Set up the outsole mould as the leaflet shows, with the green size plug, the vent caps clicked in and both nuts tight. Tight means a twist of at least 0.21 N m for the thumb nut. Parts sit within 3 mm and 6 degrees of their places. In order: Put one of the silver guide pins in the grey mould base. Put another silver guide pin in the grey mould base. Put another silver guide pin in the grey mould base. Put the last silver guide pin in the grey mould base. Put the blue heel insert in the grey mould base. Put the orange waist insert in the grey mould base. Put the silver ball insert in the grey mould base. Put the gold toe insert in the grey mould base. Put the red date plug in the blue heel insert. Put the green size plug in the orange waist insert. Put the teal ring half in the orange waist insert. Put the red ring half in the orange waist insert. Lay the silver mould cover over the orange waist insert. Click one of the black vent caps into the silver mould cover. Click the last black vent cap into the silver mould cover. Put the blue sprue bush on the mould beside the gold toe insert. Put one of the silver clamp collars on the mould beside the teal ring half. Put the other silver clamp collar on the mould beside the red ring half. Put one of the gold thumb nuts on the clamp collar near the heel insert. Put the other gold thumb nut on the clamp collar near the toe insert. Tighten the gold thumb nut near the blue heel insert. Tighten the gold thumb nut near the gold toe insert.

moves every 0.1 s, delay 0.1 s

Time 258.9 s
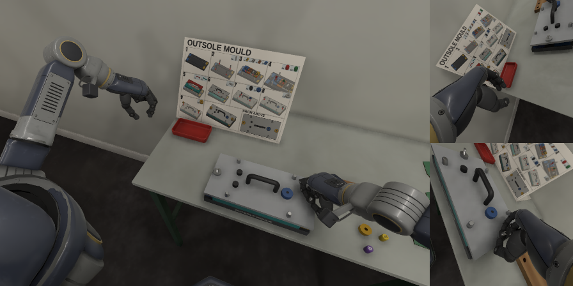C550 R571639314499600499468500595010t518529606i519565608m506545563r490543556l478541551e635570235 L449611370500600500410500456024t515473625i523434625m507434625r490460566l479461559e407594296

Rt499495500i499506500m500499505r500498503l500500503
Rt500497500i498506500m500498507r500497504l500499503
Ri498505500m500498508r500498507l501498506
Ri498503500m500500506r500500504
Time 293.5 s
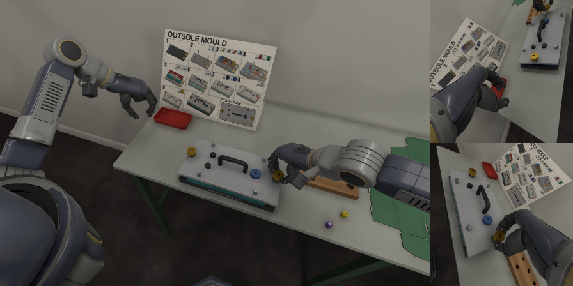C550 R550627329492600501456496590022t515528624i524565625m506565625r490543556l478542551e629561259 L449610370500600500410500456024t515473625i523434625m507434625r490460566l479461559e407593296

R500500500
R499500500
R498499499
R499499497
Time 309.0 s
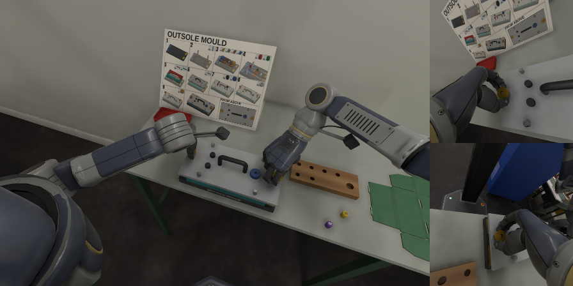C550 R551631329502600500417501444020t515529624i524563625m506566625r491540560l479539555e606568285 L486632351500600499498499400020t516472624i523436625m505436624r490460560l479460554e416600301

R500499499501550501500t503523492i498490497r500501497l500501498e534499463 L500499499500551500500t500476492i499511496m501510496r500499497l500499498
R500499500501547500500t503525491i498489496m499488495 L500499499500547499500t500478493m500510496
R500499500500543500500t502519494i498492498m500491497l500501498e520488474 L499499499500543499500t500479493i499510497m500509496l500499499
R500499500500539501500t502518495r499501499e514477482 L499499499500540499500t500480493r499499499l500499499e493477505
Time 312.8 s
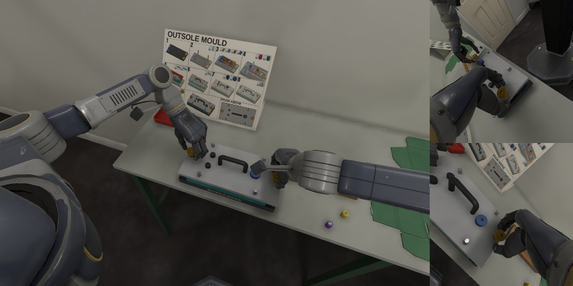C550 R550631329500600499495501600038t515520624i524574625m507573625r490539565l479539559e619558273 L487631351499600500415500553038t515480624i524427625m507426626r490459565l478460558e416578315

R501500499500463501500e502465490 L500499500500463500500r500501501
R500499499500468501500 L500499499500468499500
R500498501501473501500 L500499499501474499500e486499483
R500499501501477501500 L500499498500477500500
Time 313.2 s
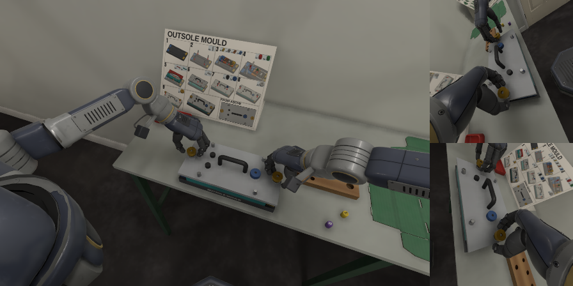C550 R550631328501600498445502584038t515520624i524574625m507573625r490540566l478539560e622545267 L487631351500600500400500503038t515480624i524427625m507426626r490460566l479460559e405580303

R501499500501479500500e509523493 L500499499500478500500
R501499499500478500500 L501500499500479500500
R501499499500474500500 L501499498500475500500e492491492
R500499499500468501500 L499500498500468501500e493495491
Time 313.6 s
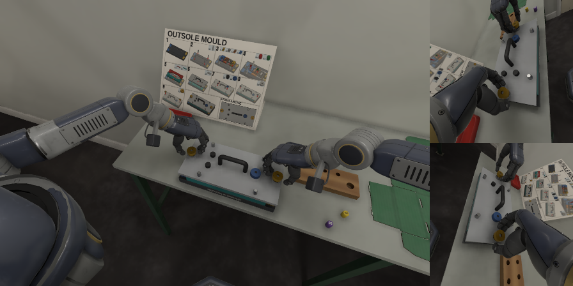C550 R551631329501600499421501561038t515520624i524574625m507573625r490540566l478539560e624551265 L487631351500600499405500469038t515480624i524427625m507426626r490460566l479460559e401578298

R499500498500464501500 L499500499500464500500
R499500498501461500500 L501499499500463500500
R500500499501460500500e483517522 L500499499500461500500
R501500500500459500500 L500499499501459500500e514525507
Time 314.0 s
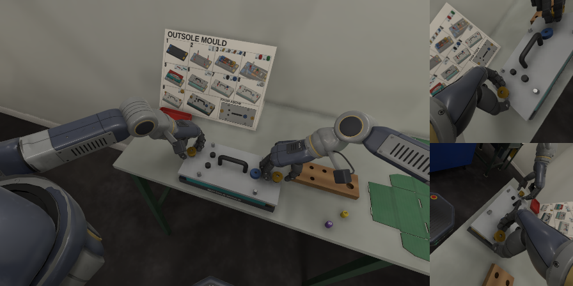C550 R551631329500600500401500510038t515520624i524574625m507573625r490540566l478539560e623566268 L486631351499600499434499425038t515480624i524427625m507426626r490460566l479460559e399578295

R500500499500454499500 L501499500501453500500
R500500499500448499500e461498540 L500499500500447500500
R500500499500445499500 L500499500500445501500
R500499499500447499500 L500500499500447501500e551520534
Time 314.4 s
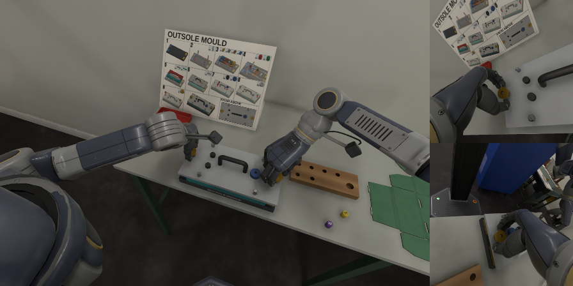C550 R551631329500600500419500441038t515520624i524574625m507573625r490540566l478539560e610568281 L486631351501600500502500400038t515480624i524427625m507426626r490460566l479460559e409590302

R500499499500466499500 L500500498500465501500
R501499499500487499500
hold
Rt500504500i500496500m500496500 L500500498500500501500t500497500i500504500m500504500
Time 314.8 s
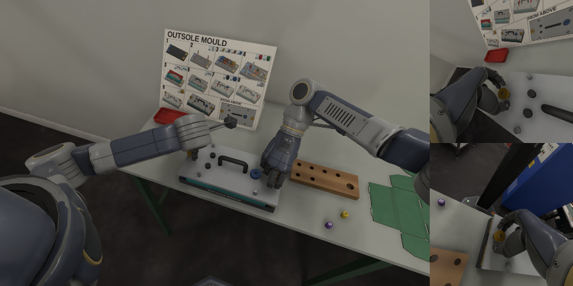C550 R551631329500600500450500414038t515520624i524574625m507573625r490540566l478539560e598567290 L486631351501600500541500409038t515480624i524427625m507426626r490460566l479460559e422596310

Rt500511500i500489500m500495500 Lt500490500i500505500m500511500
Ri500495500m500495500 Li500505500m500506500
Rt500504500i500494500m500495500 Lt500496500i500505500m500506499
Rt500498500i500499500m500495500 Lt501502500i500505500
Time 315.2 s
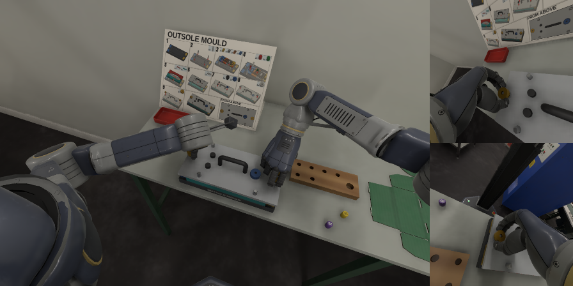C550 R551631329501600500450500414025t515527625i524566626m507568625r490540566l478539560e597567290 L486632351500600500541500409026t514473625i524432625m507434626r490460566l479460559e423596311

Rt501510497i499494498m500496498r500500499l500500499 Lt501490498i499504499m500506498r500500499
Rt502523493i498490497m499492496r500500497l501500498 Lt502478493i498508497m499510496r500500497l500500498
Rt503533487i498486495m499488494l501501497 Lt503467487i498513495m499514494
R500499498500503500500r500500497 L501499499500502500500t503469488r500500497l501500497
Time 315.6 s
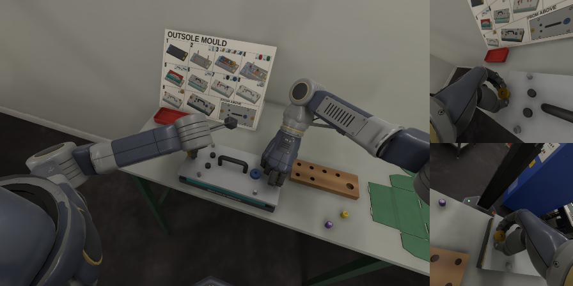C550 R551631329501600500450501414022t515528624i524564625m506565625r490540564l479539558e597567290 L486632351500600500541500409022t515472624i523435625m506436625r490460564l479460558e423596311

R500499498500521500500i498485495m500488495r500500497l501500497e516501490 L500499500500521500500i498514495m500514494r500500497
R500499498501542500500r500500497l500500498 L500499500500543500500l501499498
R499499498501553500500t503527490i497487496m499488495r500500497l500500498e542505466 L500499499500553500500t504472489i498512496m499513495r500500497l500500498e453477469
R499499499500555501500t502519494i498492498m499492497r500500497l500500498 L500499498500555500500t504473490m499512495l500500498
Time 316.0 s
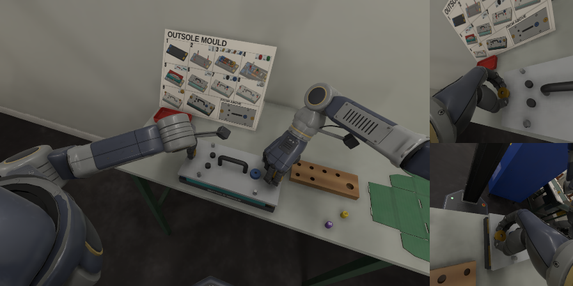C550 R551632329502600500418502442020t515530624i524563625m507566625r490540561l479539555e605568285 L486632351500600499501499400020t514471624i523435625m507437625r490460561l479460555e414593306

R500499500500550501500t502518495l500501498e533499464 L501499498500550499500t504475491i499512497m499511496r500499497l500500498e467466479
R500499500501544501500t502517495i499493498m500493498r500501497l500501498 L501499498500545499500l500499498e477449494
R500499500501540500500t502516496l500501498 L501499498500541499500t503476492i498512497r500499498l500499498e487436506
R500499500501536500500m500493498 L500499499500536499500t502478493i498511497e495451507
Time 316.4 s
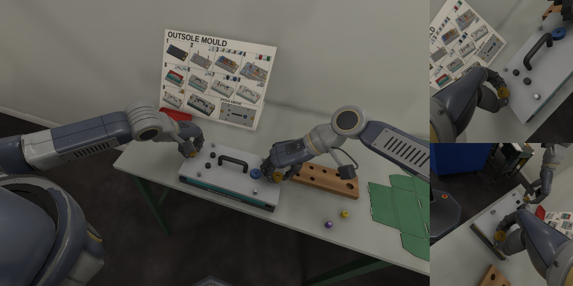C550 R551632329501600499401501511021t515529624i524564625m506566625r490541557l479540552e621567270 L487632351499600499434499425020t515470624i525435625m505436625r490459558l479459553e400576297

R501499501501534500500t501516496r499501499l500501499e509473490 L500499499500533499500t502480493i498510497m501510496r499499499l500499499
R501499501500533500500t501515495e502462496 L500499499500532499500t502481494l500499499e504502505
R501499501500529500500t501516495r500502499 L500499499500529499500t501482494i498509497m500509496
R501499501501524500500t501517495i498492498m500492497e491460506 L501499499500525500500r500499499e507512508
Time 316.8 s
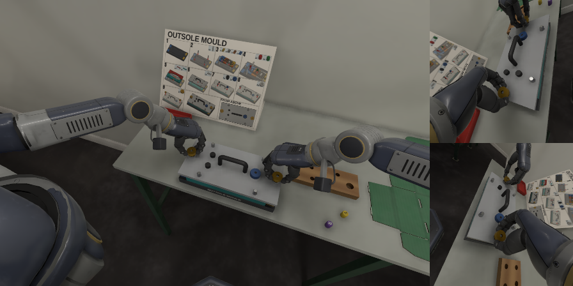C550 R550631329501600498418502558021t515529624i524564625m506566625r490542556l478541551e625555265 L486631351500600500406500466021t515471624i525434625m506436625r490458557l478458551e399565300

R502499500501521500500t502520493i498490497m499491496 L501499498500522500500
R502499500500521500500t502521493m499490496e487473509 L501499498500521500500t501480494i498511497m500510496r500499499
R501500500500521500500t502520493r499500500e495495505 L500499498500521500500t501479493m501511496
R501500499500525500500t502520493e507524499 L500499498500525500500t501478493i498512497
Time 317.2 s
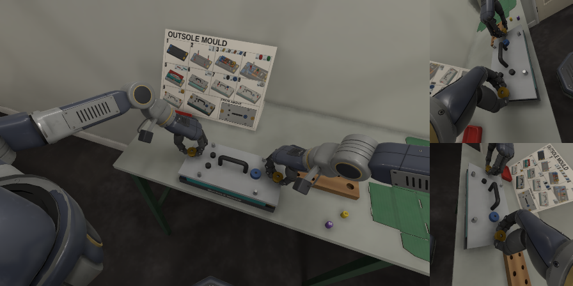C550 R550631328500600498441501581020t515530624i524564625m506566625r490543556l478541551e621540267 L487632351500600500400500499020t515471624i524434625m505436625r490457556l478458551e403570303

R502500500500533500500e509542500 L500499498500532501500
R502500501500538499500 L500499498500537501500t502480493
R502499500501545499500t502521493i498489497 L500499498500544501500i498510497m500511496e532497530
R502499500501551499500e475523533 L500499498500551500500t503481494m500510496
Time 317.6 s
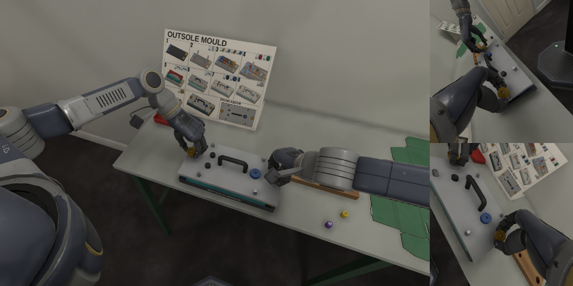C550 R550631329499600498488501599020t516530624i524564625m506566625r490543556l478541551e622553269 L487631351500600500412500547021t513471624i524435625m506436625r490457556l478458551e410572311

R502499500500555499500 L500499498500554501500t503482494i498509497
R503499500500555499500e460516538 L500499498500554501500e546490528
R503499498500539499500t500520493i498491497m500491497e470503526 L499499498500538501500m500509496
R502499498500517499500 L499499498500516501500t503481494
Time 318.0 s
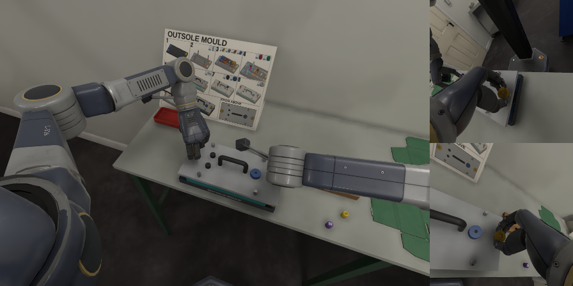C550 R550631329498600501561501579020t516529624i524563625m506565625r490543556l478541551e609562283 L487631351500600500471500596021t514471624i524435625m506436625r490457556l478458551e428569324

Rt500519494m500493497 Lt503479493i498510497m500510496
Lm500511496
Rt500517495i499493498 Lt503480494m500510496
Rt500508498i499497499m500497499 Lt501491498i499504499m500504499
Rt500499500i500501500m500500501 Lt500501500i500499500m500499500
Rt500498500i500502500m500502500 Lt500502500i500498500m500498500
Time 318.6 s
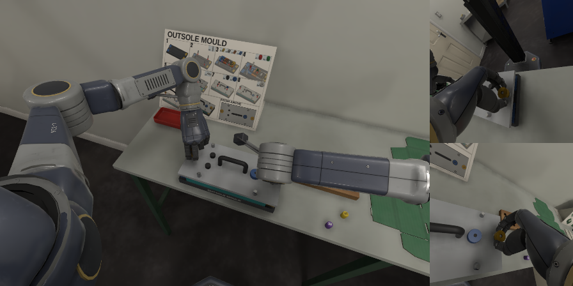C550 R550631329499600501568500574021t515528624i524564625m506566625r490543556l478541551e605562286 L487632351500600500478500598022t514472624i524435625m506436625r490457556l478458551e431568326

Rt500498500i500503500m500503500 L499499499t500502500i500497500m500497500
Rt499497500i500504500m500504500 Lt500503500i500496500m500496500
Rt499494500i500508500m500506500r500499502l500499502 Lt501506500i500494500m500493500r500502502l500501501
Rt499494500i500506500r500498506l500499503 Lr500502506l501502505
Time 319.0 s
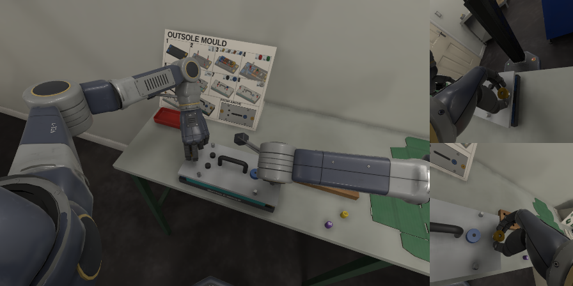C550 R550631329499600501568500574029t516525625i524568625m506570625r490543556l478541551e605562286 L487632351499600500478500598029t513475624i524431625m506431625r490457556l478458551e431568327

Rt500496500r500499505l501497504 Lr500500505l500502504
Rt500499500l501499505 Lt501501500r500500503l501502504
R500499499500499500500r500500502 Lr500500502l501502503
R500500499500483500500r500500502l500501503 L501499498500484500500r500500502l501501503
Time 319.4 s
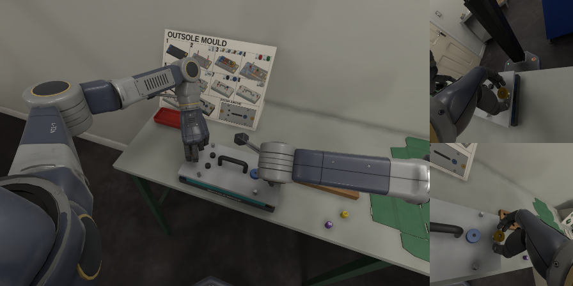C550 R550631329499600500567500574038t515520625i524573625m506573625r490541561l478539556e605562286 L487632351499600500478500598038t514480624i524427625m506426625r490459561l479461556e431568326

R500500499500461500500r500500502l500500502e530487476 L500500498501461500500r500500502
R501499498500448500500r500500502e537481464 L499499499501448500500r500500502e458510474
R500499497500445500500r500500502e535479462 L500498498500445499500r500500502l500500501e456506469
R500499497500449501500l501500501 L501498498500449499500r500500502
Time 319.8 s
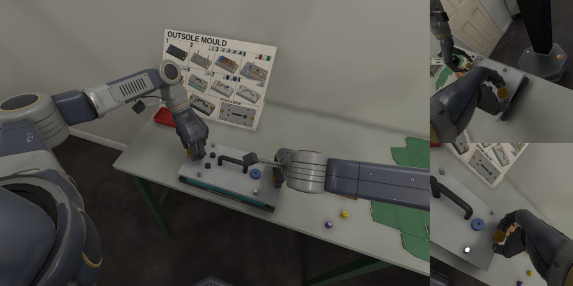C550 R550631329500600499514501599038t515520625i524573625m506573625r490541564l478539559e615557277 L487631351499600500427499569038t515480624i524427625m506426625r490459564l479461558e420571320

R501499498500456501500r500499501e514474477 L501499499500456499500l500499501
R501499499500460501500r500499501e500461490 L500499500500461499500r500501501
R500499500500468501500e492461499 L500500499500468499500
R500498502501476501500 L500499499500475499500
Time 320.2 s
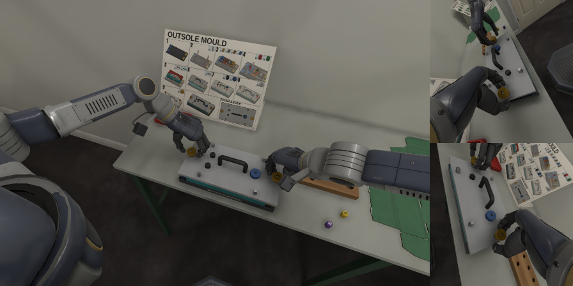C550 R550632328501600498451502587038t515520625i524573625m506573625r490540566l479539560e621544268 L487631351500600499401500510038t515480624i524427625m506426625r490460566l479461559e405571307

R501498501501479501500e504505496 L500499499501479500500
R501499500501480501500 L500499498501480500500e493486493
R501499498501480500500 L501499498500480500500e495477497
R500499498500478500500 L500500499500479500500
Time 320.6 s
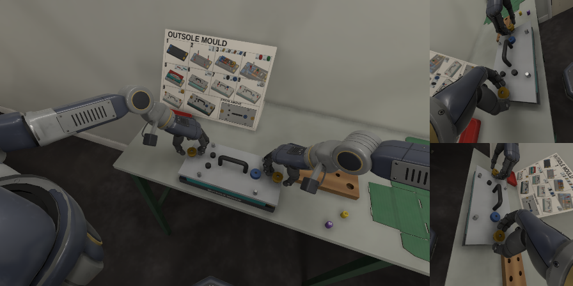C550 R551631329500600499427501568038t515520625i524573625m506573625r490540566l479539560e622544267 L487631351500600500403500478038t515480624i524427625m506426625r490460566l479461559e401567301

R500500499500476500500 L500500499500477500500
R500500499500474500500 L500499499500475500500e505467505
R500499499500474500500 L500499499500474500500
R500499499500474500500 L501499498500474500500
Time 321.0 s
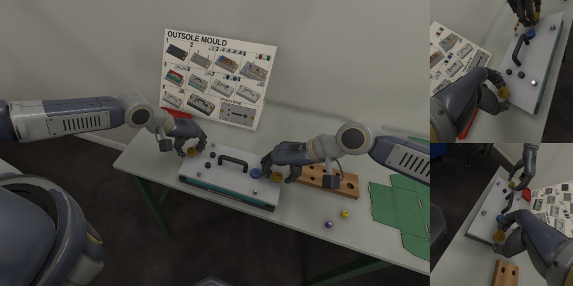C550 R551631329500600499407501537038t515520625i524573625m506573625r490540566l479539560e625559265 L486631351499600500417499445038t515480624i524427625m506426625r490460566l479461559e400555301

R500500499500472500500e488514516 L501500497500473500500
R500500499500471500500 L500500499500471500500
R499499499500470500500 L500499501500469500500
R500500499500465500500e478504526 L500499500501464500500e511531513
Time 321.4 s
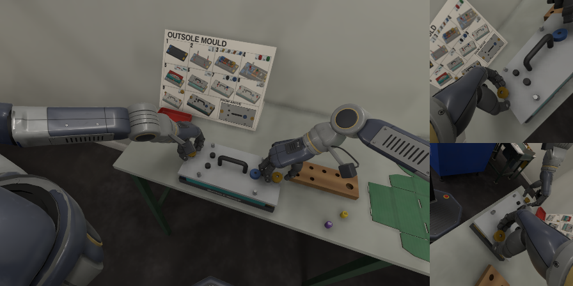C550 R551631329500600499400500495038t515520625i524573625m506573625r490540566l479539560e620567271 L486632351500600499446499416038t515480624i524427625m506426625r490460566l479461559e401555303

R501500499501455500500 L500499500501454500500
R501500499501447499500e459498538 L501499500500447500500e536532534
R500500499500445499500 L501499499500445500500e548528537
R500499499500458499500 L500500498500457501500
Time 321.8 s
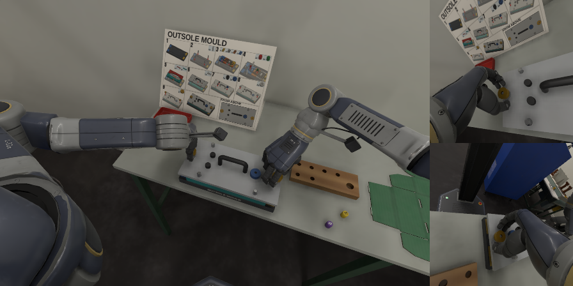C550 R551631329501600500427501431038t515520625i524573625m506573625r490540566l479539560e607567284 L487631351502600500514500401038t515480624i524427625m506426625r490460566l479461559e410569312

R500499499500480499500 L500500497500479502500
R501499498500495499500
L500499498
R500500499500500500500t500509500i500495500m500492500 Lt500492500i499508500m500509500
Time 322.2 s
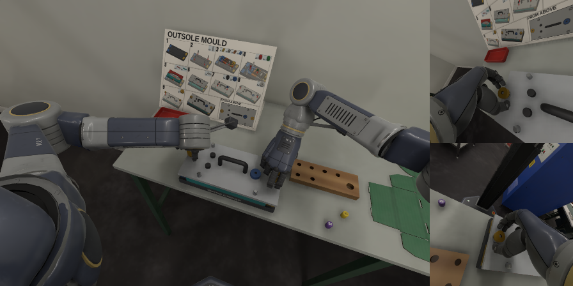C550 R551631329501600500449500414038t515520625i524573625m506573625r490540566l479539560e598566290 L487631350500600500542500409038t515480624i524427625m506426625r490460566l479461559e420575319

Rt500511500m500490500 L500500500500500500500t500496500i499501500m500502500
R500500499t500505500i500494500m500495500 Lt501487497i499506499m500506498r500500498l500500499
Rt500499500i500494500m500496500 Lt500496500i500505500m500506500r500500501l500501500
Rt500502499i500499500m500499500 Lt500502500i500504500m500504500r500500501
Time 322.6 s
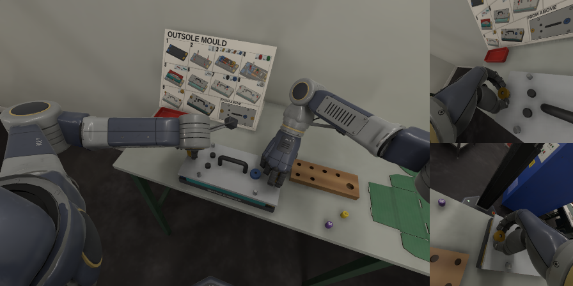C550 R551631329501600500450500414026t515526625i524567626m506566625r490540566l479539560e598566290 L487632350500600500542500409026t515473624i523432625m506432625r490460565l479461559e420575319

Rt501514497i499496499m500494498r500500499l500500499 Li500503501m500503501r500500501l500500501
Rt502526492i498491497m500490496r500500497l500500497 Lt501490498i500503499m500503498r500500499l501499499
Rt503533487i498487495m499486493l501500497 Lt502478494i499509497m500508496r500500497l501499498
Rt504531488r500500497 L501499498t503473491i499510496m499510495l501500497
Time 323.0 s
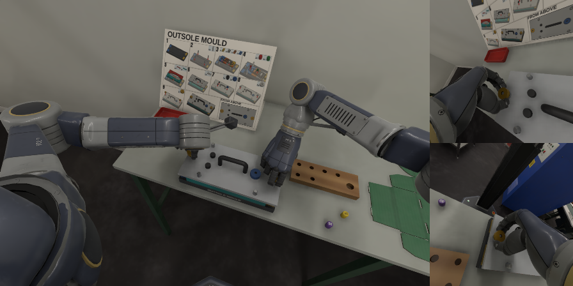C550 R551631329501600500449500414021t514528624i523565625m506565625r490540564l479539558e598566290 L486632350500600500542500409023t515474624i524435625m506436625r490460566l479461559e420575319

Ri498487496m499485494r500500497l501501498 Lt503474491i498511496m499510496r500500497l501500497
R500499498500512500500t504529489l500500498 L500499499500512500500t504473490i498512496m499511495r500500497e490492495
R500499498500535500500t504528489m500486494r500500497l500500498e528502481 L500498500500535500500t504471489i498515495m500513494r500500497l500500498
R500499498500550500500t503526491i499488496m500487495r500501497l500500498 L500498499500550500500m500513495r500500497l500500498e457474469
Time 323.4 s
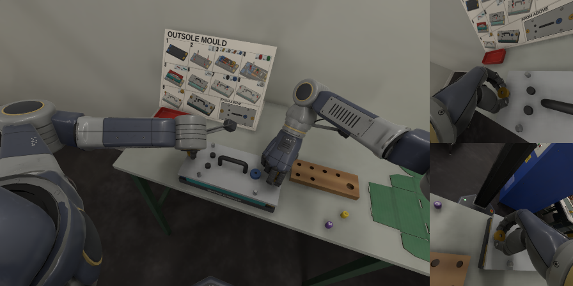C550 R551631329501600500438501422020t515529624i523565625m505564625r490540561l479540555e599566289 L487632350500600500528500404020t515471624i523435625m505437624r490460562l479461556e418573318

R500499498500554500500t503524492i499489497m501489496l500501498 L501499499500555500500m500512495r500500497l500500498
R500499498501550501500t503523493i499490497r500501498l500501498e536502464 L501499498500550499500t503472490l500499498e471468472
R501499498501540501500t502521493i499491497m500490496r500501498l500501498 L501499498500540499500t503474491i498514496m500511496r500499498l500499498
R501499498500533501500t502520494i499492498m499491496 L501499498500534499500t502476491i498513496m500510496l500499498e496464493
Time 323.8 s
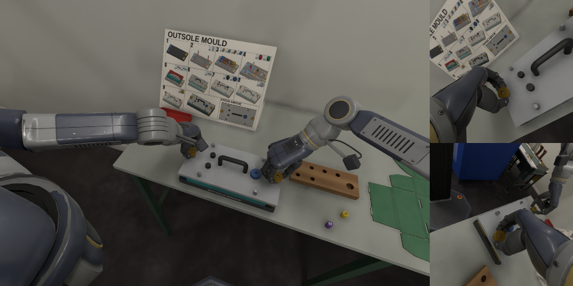C550 R551631329501600500401501486021t514528624i524564625m507564625r490541558l478541553e617567275 L486632351499600499455499411020t515471624i524435625m506437624r490460559l479460553e403561305

R501500498500531500500t503517495i499493498m499492497r500501499l500501499e515490481 L500499497500531499500t502477492r500499498e505457500
R500499499501528500500r500501499l500501499 L500499498500527499500t502479493i498512496m500509496r499499499l500499499
R500499499501524500500m500491497 L500499498500524500500
R500499499500522500500t502519494i498492497m500491496e504478494 L500499499500523500500t502480494r500499499e498509500
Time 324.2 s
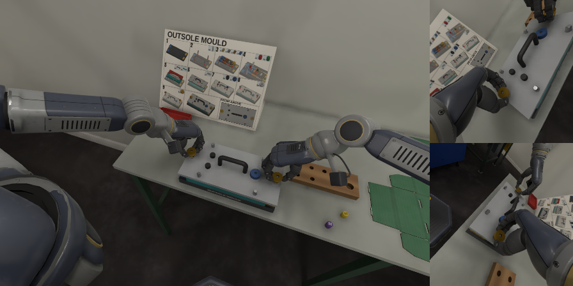C550 R551631329501600499405501530021t515529624i524565625m506564625r490542556l478542551e623563266 L486632351500600499421499439020t515471624i524435625m506437625r490459557l478459551e403545304

R500499499500522500500i498491497m500490496e501469498 L500499499500522500500m500509497r500498499
R500499499500522500500t502520494 L500499498500522500500
R500499499500521500500t502522492i499489497m500489495 L500499498500521500500
R500499499500520500500t503523492m500488495e488462508 L500499498500520500500
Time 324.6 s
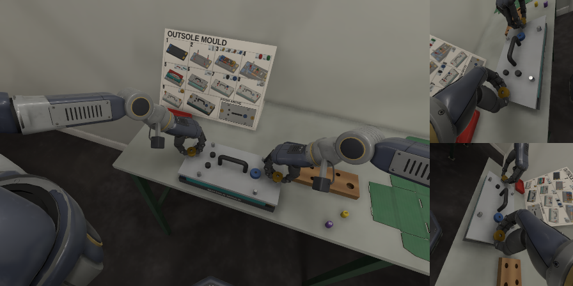C550 R551631329500600499420501560021t515529624i523565625m506564625r490542556l478542551e624551265 L487631351500600500405499468020t515471624i523435625m506437625r490457556l478458551e402552303

R501499499501519500500 L500499498500519500500
R500499498500518500500e481466511 L500499498500519500500e506514507
R500499498500518500500t502523493e489484507 L500499498500519500500t502481494i499511497
R499500497500520500500e503509501 L500499498500520500500
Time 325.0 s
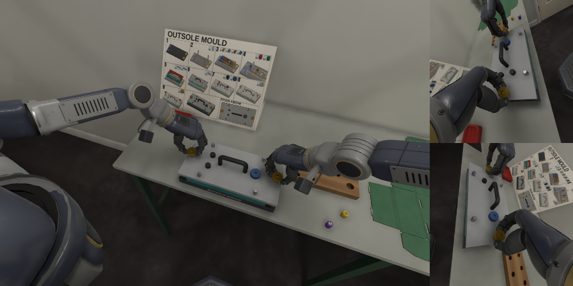C550 R551631329500600499439501579020t516529624i524565625m506564625r490542556l478542551e618535269 L487631351500600500400500497020t515471624i523435625m506437625r490457556l478458551e403561304

R499500497499527500500e514538498 L500499498500527500500
R500500498500536500500t502521493i498490497m500489496 L500499498500535501500m500508496
R500500499501542500500t503519494i498491497m500490496 L500499498500540501500e529504527
R500500499501548500500t503518494e484529526 L499499498500547500500
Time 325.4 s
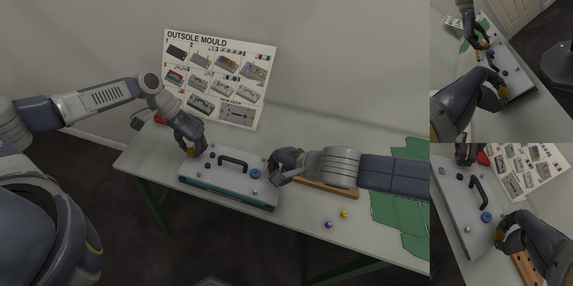C550 R550631329500600499480501598020t514529624i524565625m506564625r490542556l478542551e620546269 L487631351500600500409500541020t515471624i524435625m506437625r490457556l478458551e408566311

R500499499500553500500e472523535 L499499498500553500500
R500499500500556500500e462521539 L499499498500555501500
R500499499500549499500t503521493m499490496 L499499498500548501500
R500499498500528499500t504524492 L499499498500527501500
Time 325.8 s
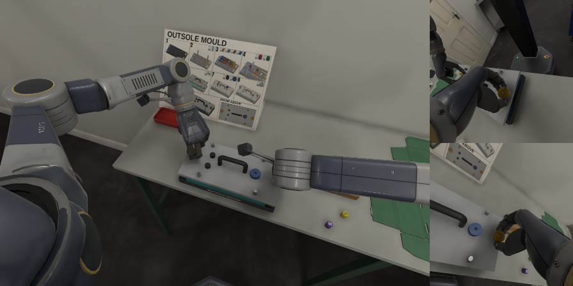C550 R550631329498600501555500584021t514528624i524564625m506563625r490542556l478542551e610557282 L487631351500600500464500593020t514471624i524435625m506437625r490457556l478458551e425565324

Ri499491497m499490496 Lt503480494m500509497
hold
Ri498490497 L499499498500500500500
R501499499
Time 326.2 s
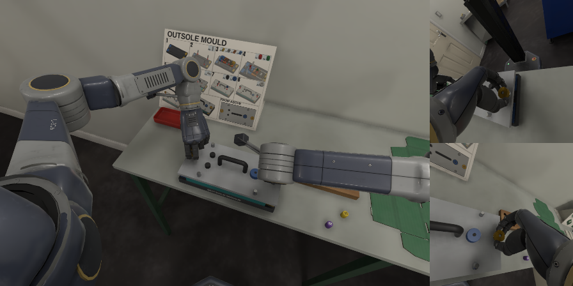C550 R550631329499600501567500574020t515528624i524565625m505563625r490542556l478542551e604560286 L487631351500600500478500598020t514471624i524435625m506437625r490457556l478458551e431565327

hold
Rt502516495i499493498m500493497 Lt502487496i499507498m500505498
Rt500504499i500498499m500498499 Lt500497500i500502500m500501500
Rt500499500i500501500m500501500 Lt500501500i500499500m500499500
Rt500498500i500503500m500503500 Lt500502500i500498500m500498500
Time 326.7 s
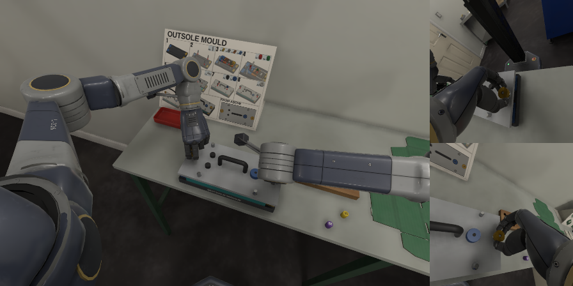C550 R550631329499600500567500574022t515527624i524565625m505563625r490542556l478542551e604560286 L487631351500600500479500598022t514473625i524435625m506436625r490457556l478458551e431565327

Rt500497500i500504500m500504500 Lt500503500i500496500m500496500
Rt500495500i500505500m500506500r500500501l500500501 Lt501505500i500495500m500494500r500500501l500500501
Rt500494500i500505501m500507501r500500503l501498503 Lt501506500i500494500m500492500r500500503
Rt500496500r500499504l501497504 Lt501504500r500501504l501502505
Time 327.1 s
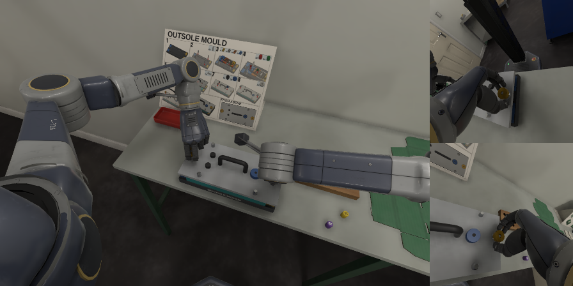C550 R550631329499600501567500574032t515523625i524570625m505569625r490542556l478542551e605560286 L487631351500600500478500598032t514477625i524430625m506431625r490457557l478458552e431565327

Rm501503500r500498507l500499503 Lm500497500r500502507l500501503
Ri500501500l500500502 Ll501502505
Rr500500503l500500502 Lr500500503l500501504
Rr500500502 Lr500500502l501501504e501504500
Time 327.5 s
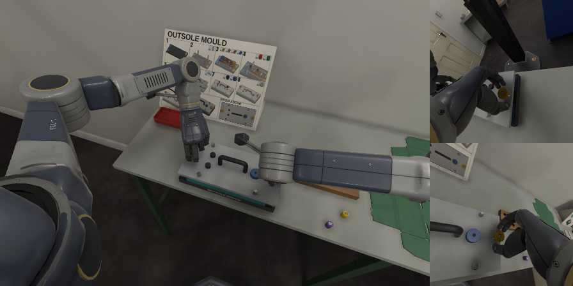C550 R550631329499600500567500574038t515520624i524573626m506573625r490540564l478540555e605560286 L487631351500600500478500598038t515480624i524427625m506426625r490459564l479461557e431565327

Rr500500502l500500502 Lr500500502e501512499
R500499499500498500500 L500499499500497500500
R500500499500480500500l501500502e514490489 L499499499501479500500r500501501
R500500499500458500500t500501500 L500500498501458500500
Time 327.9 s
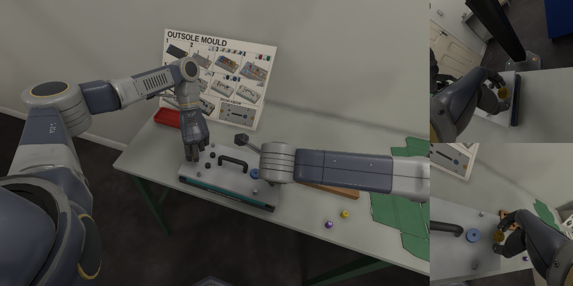C550 R550631329499600500563500578038t515520624i524573626m506573625r490540566l478540558e605560286 L487632351500600500472500596038t515480624i524427625m506426625r490459566l479461560e430568326

R501499498500447500500e537480464 L500499498500447500500
R501499497500445500500l500499501 L500499498500446500500
R501499498500450501500e523477468 L500498499500451500500
R501499499500456501500l500500501 L501498499500457499500
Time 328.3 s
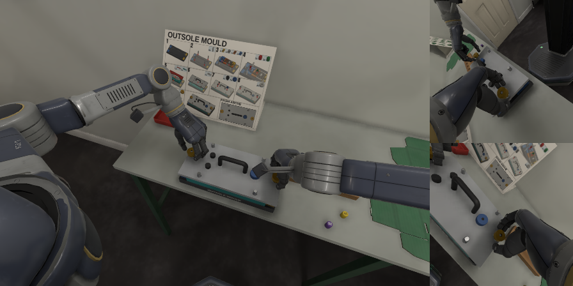C550 R550632329500600499491501600038t515520624i524573626m506573625r490540566l479539559e618552273 L487632351499600500413499550038t515480624i524427625m506426625r490460566l479461560e414572315

R500499499500461501500e495459493 L500499499500462499500
R500498500501470501500 L500499499500470499500
R501497502502479501500 L500499499500478499500
R501499501501482501500 L500499499500481500500
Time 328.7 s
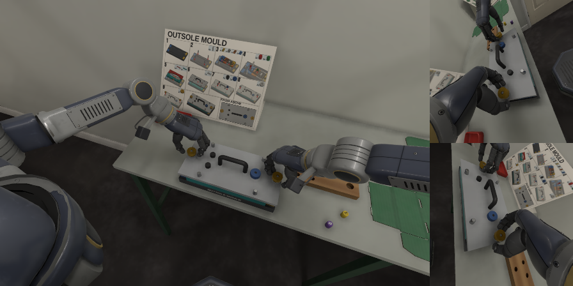C550 R551631329500600499443501582037t515521624i524573626m506573625r490540566l479539560e619537269 L487631351500600499400500500038t515480624i524427625m506426625r490460566l479461560e404573304

R501499500500482500500 L501499499501482500500e493490493
R501499498500481500500 L501499499501482500500e494481496
R501500498500480500500 L500500498500480500500e496468500
R500500499500477500500 L500500498500477500500e499463503
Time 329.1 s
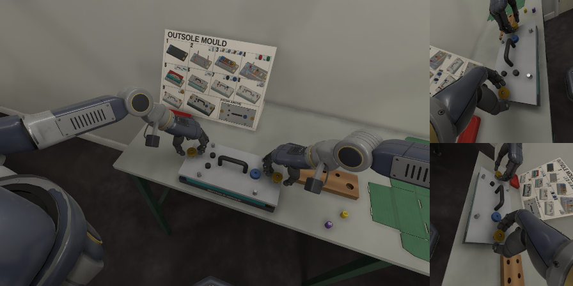C550 R551631329500600499423501563037t515521624i524573626m506573625r490540566l479539560e622545266 L487632351500600500404500472038t515480624i524427625m506426625r490460566l479461560e400568300

R500499499500474500500 L499500499500475500500
R500499499501473501500 L500499499500474500500
R500499499501472500500 L501499498500473500500
R500500499500471500500e489516515 L501499498500471500500
